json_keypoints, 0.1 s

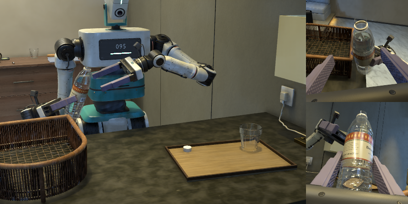R 355 -243 184, 54 74 40, 81 -59 1, 63. L 382 -159 245, 0 -95 -30, -96 -8 25, 104. Camera 1841 -484 565, -90 34 -26, 36 93 0
{"right": {"points": [291.2, -332.0, 136.3, 321.7, -218.3, 184.0, 389.2, -267.2, 184.7]}, "left": {"points": [382.4, -44.3, 281.2, 322.2, -163.3, 260.6, 441.5, -153.9, 229.0]}}

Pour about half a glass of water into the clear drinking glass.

{"right": {"points": [291.3, -331.8, 137.0, 325.6, -221.1, 185.2, 385.2, -264.3, 185.8]}, "left": {"points": [371.3, -75.7, 272.8, 306.4, -192.7, 254.8, 426.8, -189.6, 226.1]}}
